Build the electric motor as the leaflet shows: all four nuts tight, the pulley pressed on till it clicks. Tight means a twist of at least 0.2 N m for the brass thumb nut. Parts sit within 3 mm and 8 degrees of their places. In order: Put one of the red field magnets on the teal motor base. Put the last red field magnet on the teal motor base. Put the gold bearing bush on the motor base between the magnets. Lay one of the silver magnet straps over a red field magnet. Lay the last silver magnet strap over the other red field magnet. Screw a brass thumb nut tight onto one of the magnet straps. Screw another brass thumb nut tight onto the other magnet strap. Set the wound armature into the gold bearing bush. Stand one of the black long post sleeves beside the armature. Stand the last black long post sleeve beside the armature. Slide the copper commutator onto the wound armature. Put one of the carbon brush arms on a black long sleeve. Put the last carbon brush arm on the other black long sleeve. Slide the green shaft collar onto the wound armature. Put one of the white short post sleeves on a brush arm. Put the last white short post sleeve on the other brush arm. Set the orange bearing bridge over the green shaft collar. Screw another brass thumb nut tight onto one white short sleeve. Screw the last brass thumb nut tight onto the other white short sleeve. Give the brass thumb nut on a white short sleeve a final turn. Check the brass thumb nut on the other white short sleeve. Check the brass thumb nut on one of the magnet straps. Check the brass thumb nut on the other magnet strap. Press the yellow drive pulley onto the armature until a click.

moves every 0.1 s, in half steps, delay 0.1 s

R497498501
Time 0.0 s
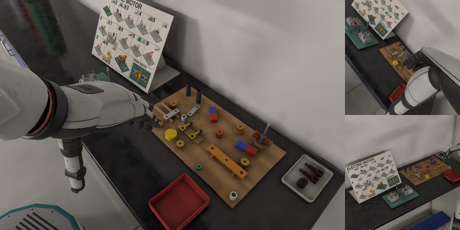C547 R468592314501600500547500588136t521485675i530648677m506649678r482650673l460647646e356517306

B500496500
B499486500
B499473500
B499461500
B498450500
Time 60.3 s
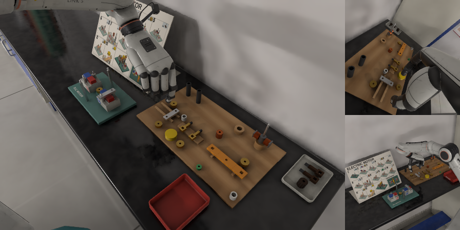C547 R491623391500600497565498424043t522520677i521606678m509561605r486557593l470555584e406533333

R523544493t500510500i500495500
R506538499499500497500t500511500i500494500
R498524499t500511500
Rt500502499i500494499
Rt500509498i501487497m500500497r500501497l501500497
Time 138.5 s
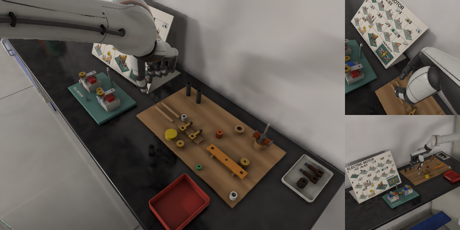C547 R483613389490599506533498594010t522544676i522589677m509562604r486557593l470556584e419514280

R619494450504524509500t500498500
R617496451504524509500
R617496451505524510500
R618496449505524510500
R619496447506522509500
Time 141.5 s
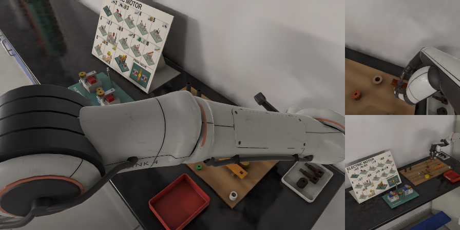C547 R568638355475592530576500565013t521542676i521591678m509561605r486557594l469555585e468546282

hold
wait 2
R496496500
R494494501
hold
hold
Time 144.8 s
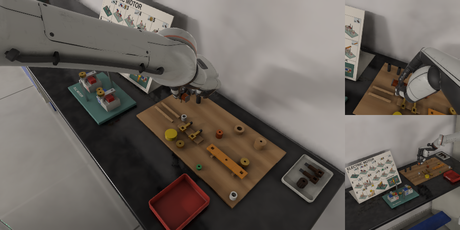C547 R503616385476593529577499564003t521549676i523581678m509564589r486561580l469560573e426516281

R380492551
R382494551
R384492552
R385492550
R385492550
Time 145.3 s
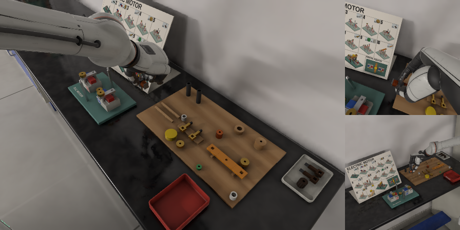C547 R471615400476593529576499565003t521549676i523581678m509564589r486561580l469560573e413512278

R391496549
R392498547
R392506547
R396516548
R413538540
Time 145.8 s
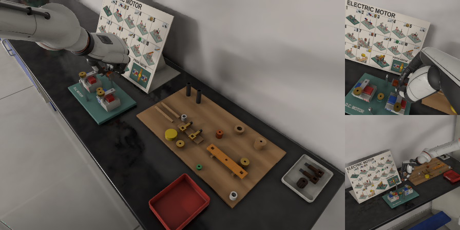C547 R441615413476593529576499565003t521549676i523581678m509564589r486561580l469560573e407512280

R435554528
R463554514t504524492
R486542503
R499524497
hold
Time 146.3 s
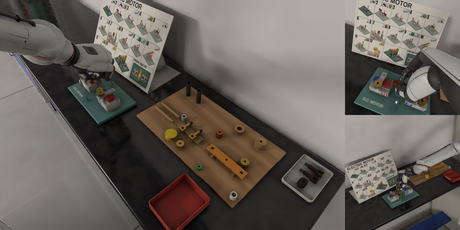C547 R428628419475593528576500565003t521549676i523581678m509564589r486561580l469560573e405514289

hold
hold
R502496497
hold
R502498497500502500500
R503498495498506499500
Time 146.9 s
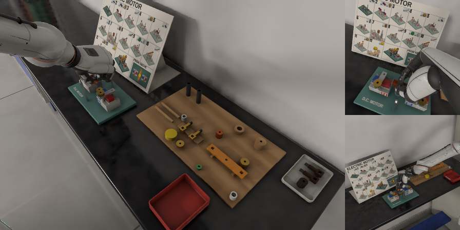C547 R428628419475592529576500565003t521549676i523581678m509564589r486561580l469560573e406515290

R503498495498506499500
R502500497
R501504498t505525492
R501506498
R501506498
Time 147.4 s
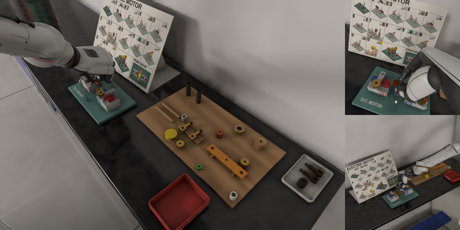C547 R429630419476593529578501563002t521549676i523581678m509564589r486561580l469560573e405515290

R500508496
R500508496
R501506498
R501506498
R499508497
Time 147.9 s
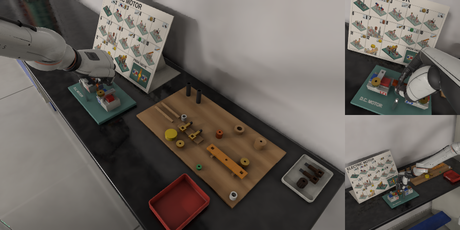C547 R429632419476593529578501563002t522549676i523581678m509564589r486561580l469560573e406515292

R499508497
R499508497
R500508496
R502508497
R502504497
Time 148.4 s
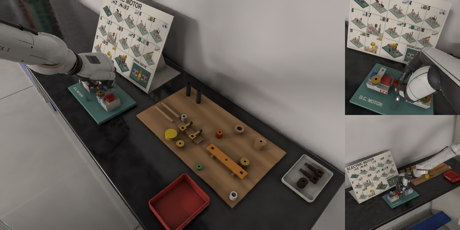C547 R429635419476593529578501563002t522549676i523581678m509564589r486561580l469560573e406516293

R499500497
R499500497
hold
hold
Rt502512496i502488496
Rt499500500i500499500
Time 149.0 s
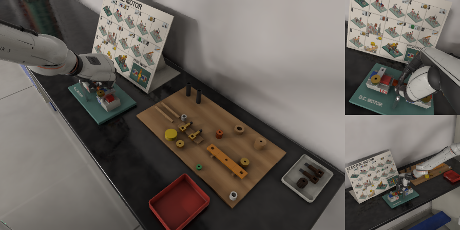C547 R429636419476593529578500563002t522549676i523581678m509564589r486561580l469560573e406516294

Rt500499500i500501500
R501500498500502500500t500499500i500502500
Rt501499500i500502500
R499494497500500500500t500498500i499503500
R499478497t500494500i499508500m500497504r500499502l501497503
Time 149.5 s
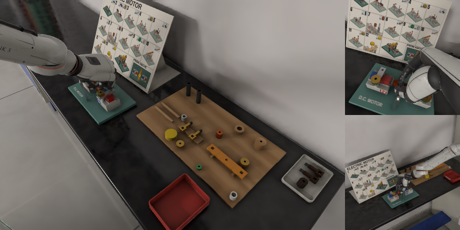C547 R429636419476593529578501562007t522546677i523584678m509564589r486561580l469560573e406516294

R500456496i499506500m500499505r500497509l500498504
R500432496t500498500m500498511l501497508
R502414497m499501507r500499505l500500505
R515414498498498499500m500500504r500500503l501499503
R536428499495498497500m500500503r500499504l501500502
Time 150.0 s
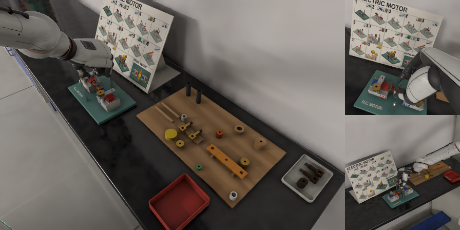C547 R429620419477593529578500562013t522542677i522591679m509562599r486558588l469557580e405514287

R567444500493498496500m500500503l501500502
R591458499494498494500r500500503l500500502
R608474498493498493500m499500503r500500502l500500503
R618484497492500490500m500500503
R617494499492500490500m500500503
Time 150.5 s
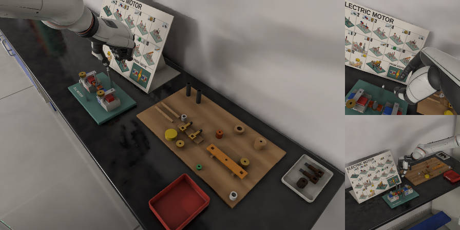C547 R452609418481596523577500564013t522542677i522591679m509562603r486557593l469556583e408514286

R621496499493500489500m500500502l501499501
R620498498493500489500
R618498497491500487500
R618500497491500487500
R618504497493500489500
